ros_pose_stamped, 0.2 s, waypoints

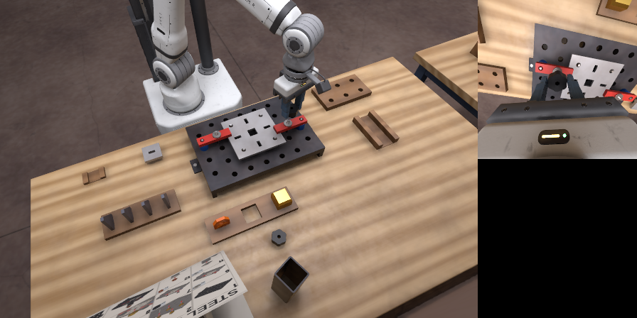R 440 246 929, 0 0 -100, 27 -96 0, 38. Base. Camera 909 -76 1522, -53 17 -83, 38 92 -5
pose: {position: {x: 0.4399, y: 0.2462, z: 0.9293}, orientation: {x: 0.990, y: 0.138, z: 0.000, w: 0.002}}
gripper: {position: 0.0384}
base: {forward: 0.0000, left: 0.0000, turn_left: 0.000}

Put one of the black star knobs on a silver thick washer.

pose: {position: {x: 0.4339, y: 0.2458, z: 0.9121}, orientation: {x: 0.985, y: 0.173, z: 0.000, w: 0.002}}
gripper: {position: 0.0003}
